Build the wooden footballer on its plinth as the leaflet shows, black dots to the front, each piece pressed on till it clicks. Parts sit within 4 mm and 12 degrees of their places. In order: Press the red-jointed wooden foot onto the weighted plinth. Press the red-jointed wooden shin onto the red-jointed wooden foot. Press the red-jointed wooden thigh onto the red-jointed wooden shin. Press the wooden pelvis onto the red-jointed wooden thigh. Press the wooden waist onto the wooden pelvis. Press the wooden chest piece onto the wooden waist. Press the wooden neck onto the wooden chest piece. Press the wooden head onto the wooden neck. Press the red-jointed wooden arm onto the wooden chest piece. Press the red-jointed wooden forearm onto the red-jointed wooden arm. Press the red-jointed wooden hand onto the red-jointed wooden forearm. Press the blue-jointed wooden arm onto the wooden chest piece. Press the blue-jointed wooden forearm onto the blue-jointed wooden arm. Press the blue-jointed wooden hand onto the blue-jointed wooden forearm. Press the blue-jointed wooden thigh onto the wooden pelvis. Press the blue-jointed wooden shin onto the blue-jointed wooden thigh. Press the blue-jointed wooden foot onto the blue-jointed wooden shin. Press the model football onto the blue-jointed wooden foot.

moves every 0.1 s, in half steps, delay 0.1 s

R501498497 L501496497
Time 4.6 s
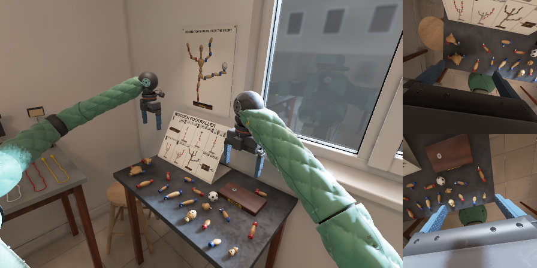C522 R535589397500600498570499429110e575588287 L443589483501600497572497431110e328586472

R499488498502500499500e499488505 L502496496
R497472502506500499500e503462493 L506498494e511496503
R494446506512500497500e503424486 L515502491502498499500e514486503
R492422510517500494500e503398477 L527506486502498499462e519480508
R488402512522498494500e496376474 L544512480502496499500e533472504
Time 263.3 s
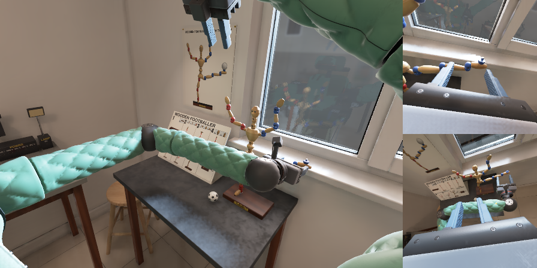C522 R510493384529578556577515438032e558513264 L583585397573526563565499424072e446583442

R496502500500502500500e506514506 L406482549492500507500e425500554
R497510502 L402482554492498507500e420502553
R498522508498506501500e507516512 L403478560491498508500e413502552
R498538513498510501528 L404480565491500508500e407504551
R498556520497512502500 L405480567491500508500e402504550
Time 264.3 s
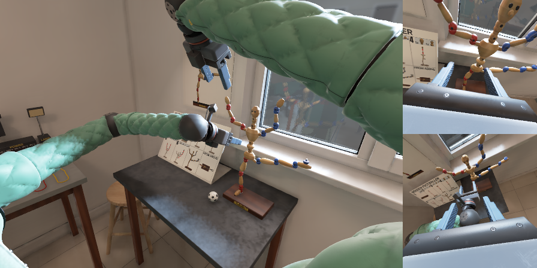C522 R512521394537581545562515423060e561519270 L531577429568546557566496425072e398581469

R497604534493522504500e508534551 L403484560492500507500e391504521
R499606533496522505500e508536551 L405486564492500507500e391504516
R498602532496522505500e506536552 L409486559491500508500e397504511
R501602529494522506500e503538556 L408484557491500508500e396502506
R501602529494522506500e502540557 L407484556492500507500e396502502
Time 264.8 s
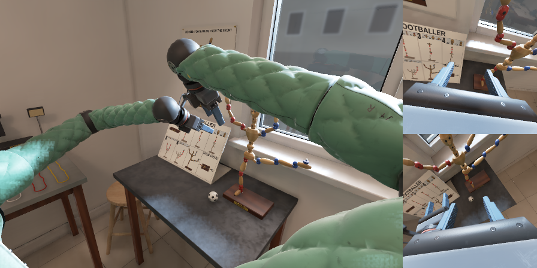C522 R512550404541585532543513411060e563526282 L506573446565555553566494425072e368580474

R501602532495522503500 L405484559491500508500e393504497
R499602533495522503500 L407480556491500508500e400502492
R499604533496524505500 L407480556493498509500e405502489
R501604529496524505500 L409480555493500509500e405500485
R502600527496522505500 L411484553491500508500e407500481
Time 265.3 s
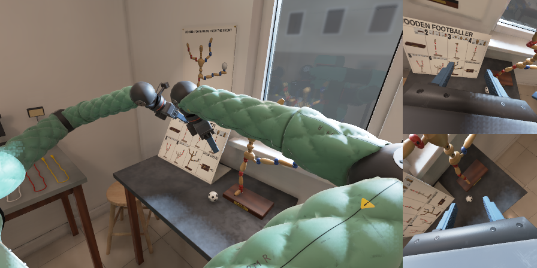C522 R513579414543588519522509403060e562535297 L480569463560563549566494426072e338579473

R500604531494522506500 L411484554492500507500e412504478
R499604533494522506500 L414484551492500507500e421504477
R496608533496522505500 L425486545492500507500e434502479
R497602530496522505500 L440488536494500506500
R499606529496522505500 L451490527
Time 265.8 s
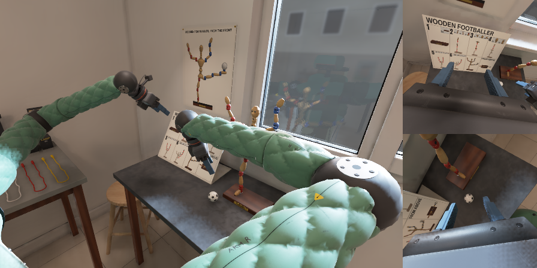C522 R513608423541591505501505400060e561549312 L458566478556570544566493426072e314579468

R500604528496522505500 L462490518498498504500
R501592525496520505500 L476492510
R502580522498518504500 L489494504
R501566513497514502500 L496496500500500500500
R503546505498508501500 L499496498
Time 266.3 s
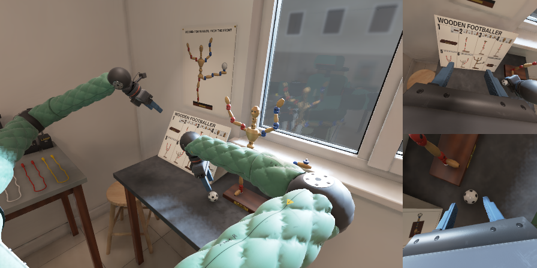C522 R514635431537593493482500402060e558565325 L451566483555572543567493426072e306579465

R504528500500504500500
R503512498
hold
hold
hold
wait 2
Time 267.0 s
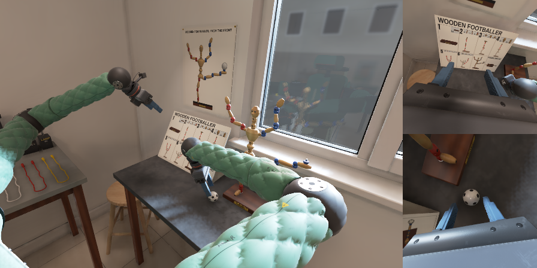C522 R514640432537593491479499402060e557569327 L451566483555572543567493426072e306579465

hold
hold
R504498495 L503496493
R506498494
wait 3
R504508495
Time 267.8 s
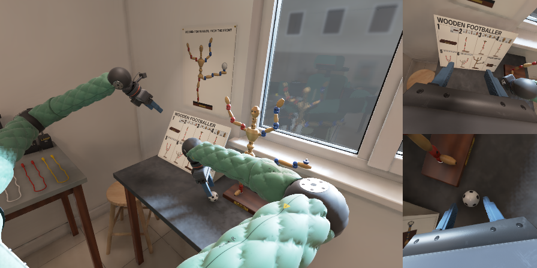C522 R515641431537593491479499402060e557569326 L451566482555572543567493426072e306579465

R511522491
R517536490 L502496496
R517540490
R514530492
R509518495
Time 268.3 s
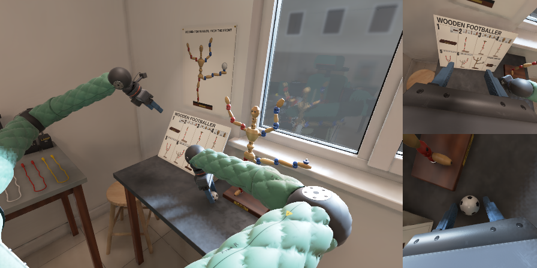C522 R519649429537593491479499402060e559573325 L452566482555572542567493426072e307579465

hold
hold
R499496498500500500460
R499498498500500500460
R501498497501500502460
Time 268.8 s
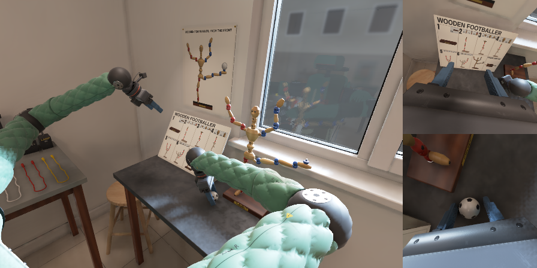C522 R519651429537592491479499402060e559574324 L451566482555572543567493426072e307579465

R501496497501500502460
R501496497500500500490
R499496498500500500490
R499498498500500500490
hold
hold
